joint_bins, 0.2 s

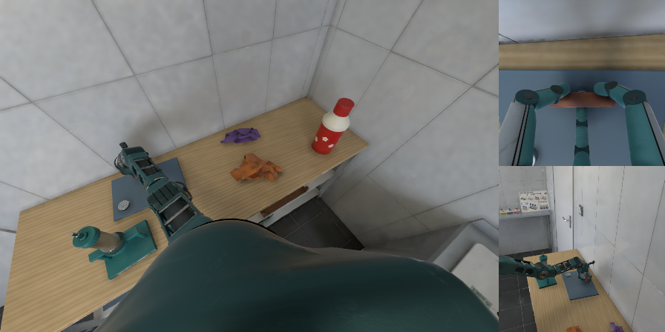R joints -28 50 40 29 -46 121, 659 329 43, 30 5 -95, -34 -93 -16, 36, tips 0 -29 153, 26 15 154, -16 9 150. Torso joints 646. Base. Camera 97 -22 728, 52 -18 -84, -32 -95 0

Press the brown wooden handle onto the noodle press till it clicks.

128 128 127 128 128 128 35 128 129 128 127 127 127 131 126 124 128 128 128 128
